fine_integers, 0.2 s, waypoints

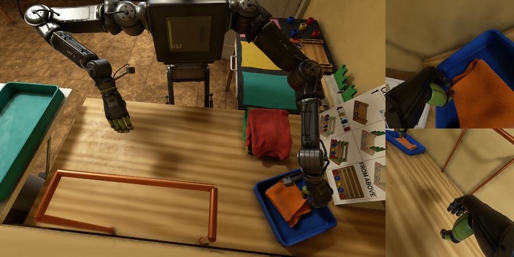R 346 -257 153, 6 11 -99, 96 28 8, 50, tips 15 14 124, 21 79 125, 4 80 125, -13 80 121, -27 82 110. L 654 425 43, -6 10 -99, -88 -48 1, 0, tips 15 -42 122, 17 -54 123, 7 -45 63, -10 -43 56, -22 -42 51. Base. Camera 785 -19 812, -52 3 -86, 5 100 0
34597,-25740,15310,-18602,-25007,-1880,5010,1452,1437,12436,2125,7922,12542,385,7971,12549,-1258,7979,12144,-2745,8203,10953,65406,42452,4337,-26512,15793,1623,0,1475,-4186,12201,1681,-5445,12341,651,-4513,6252,-1001,-4332,5579,-2176,-4179,5097,0,0,0

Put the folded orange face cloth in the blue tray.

34596,-25724,15314,-18602,-25002,-1874,5005,1464,1414,12437,2121,7939,12543,389,7975,12545,-1254,8008,12147,-2741,8220,10950,66008,42235,4361,-25991,16164,1442,0,1879,-6486,11068,2108,-3156,11133,644,-4495,6317,-1014,-4361,5557,-2109,-4099,5170,3,0,1
